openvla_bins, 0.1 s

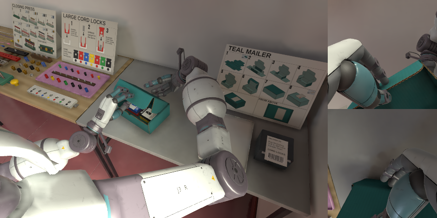R -60 -98 947, -94 27 20, 26 23 94, 79, tips 21 8 153, 30 108 155, 6 107 154. L -150 -45 835, 58 -41 71, -13 81 57, 15, tips 21 -39 155, 30 -73 156, 5 -75 154. Base. Camera 1548, -3 -67 -74

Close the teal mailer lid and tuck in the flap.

128 128 128 128 128 128 167 128 128 128 128 128 128 129 129 128 128 130 129 121 125 132 34 128 128 128 128 127 128 128 127 128 128 128 128
